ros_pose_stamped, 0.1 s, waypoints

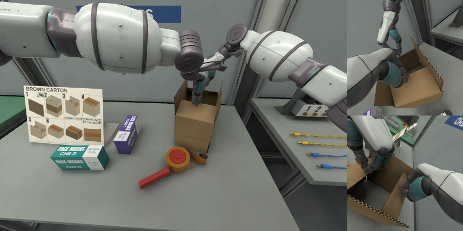R 885 -155 257, 0 0 -100, 27 96 0, 0, tips 20 56 152, 31 65 154, 6 61 153. L 742 -105 257, -2 -6 -100, -96 27 0, 0, tips 19 -52 152, 26 -64 154, 6 -60 152. Base. Head 0 38. Camera 238 0 568, 79 0 -61, 0 -100 0
right_pose: {position: {x: 0.8854, y: -0.1550, z: 0.2570}, orientation: {x: -0.137, y: -0.991, z: -0.002, w: 0.002}}
right_gripper: {position: 0.0000}
right_thumb: {thumb_x: 0.0205, thumb_y: 0.0563, thumb_z: 0.1515}
right_index: {index_x: 0.0312, index_y: 0.0654, index_z: 0.1541}
right_middle: {middle_x: 0.0060, middle_y: 0.0613, middle_z: 0.1529}
left_pose: {position: {x: 0.7416, y: -0.1048, z: 0.2571}, orientation: {x: 0.605, y: -0.795, z: 0.020, w: 0.027}}
left_gripper: {position: 0.0000}
left_thumb: {thumb_x: 0.0193, thumb_y: -0.0517, thumb_z: 0.1521}
left_index: {index_x: 0.0265, index_y: -0.0635, index_z: 0.1540}
left_middle: {middle_x: 0.0057, middle_y: -0.0597, middle_z: 0.1525}
base: {forward: 0.0000, left: 0.0000, turn_left: 0.000}
head: {pan: -0.002, tilt: 0.663}

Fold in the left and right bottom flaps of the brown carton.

right_pose: {position: {x: 0.8860, y: -0.1548, z: 0.2554}, orientation: {x: -0.135, y: -0.991, z: -0.002, w: 0.003}}
right_thumb: {thumb_x: 0.0248, thumb_y: 0.0799, thumb_z: 0.1407}
right_index: {index_x: 0.0294, index_y: 0.0489, index_z: 0.1469}
right_middle: {middle_x: 0.0069, middle_y: 0.0561, middle_z: 0.1503}
left_pose: {position: {x: 0.7415, y: -0.1046, z: 0.2555}, orientation: {x: 0.606, y: -0.795, z: 0.019, w: 0.027}}
left_thumb: {thumb_x: 0.0247, thumb_y: -0.0771, thumb_z: 0.1410}
left_index: {index_x: 0.0291, index_y: -0.0451, index_z: 0.1456}
left_middle: {middle_x: 0.0067, middle_y: -0.0545, middle_z: 0.1490}
base: {forward: 0.0000, left: 0.0001, turn_left: 0.001}
head: {pan: 0.000, tilt: 0.663}
